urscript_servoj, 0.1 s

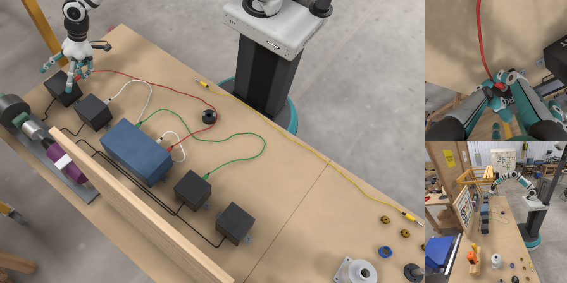R joints 35 46 77 19 40 -47, 678 -363 50, 36 0 -93, 93 -1 36, 158, tips 0 28 99, 10 -10 146, 69 96 129, -69 95 130, -8 -10 145. Torso joints 673. Base. Camera 1000 504 1008, -38 -29 -88, -63 78 1
servoj([0.6044, 0.8070, 1.3508, 0.3302, 0.7023, -0.8221])
rq_move(0)
set_thumb([0.000, 0.028, 0.099])
set_index([0.010, -0.010, 0.146])
set_middle([0.069, 0.096, 0.129])
set_ring([-0.069, 0.095, 0.130])
set_little([-0.008, -0.010, 0.145])
set_torso([0.673])
set_base([0.000, 0.000, 0.0000])

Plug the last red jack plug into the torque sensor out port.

servoj([0.5928, 0.8297, 1.3051, 0.3255, 0.7096, -0.8040])
set_thumb([0.000, 0.028, 0.098])
set_index([-0.001, 0.002, 0.139])
set_middle([0.069, 0.095, 0.130])
set_ring([-0.069, 0.094, 0.129])
set_little([0.002, 0.000, 0.138])
set_base([0.000, 0.000, 0.0005])
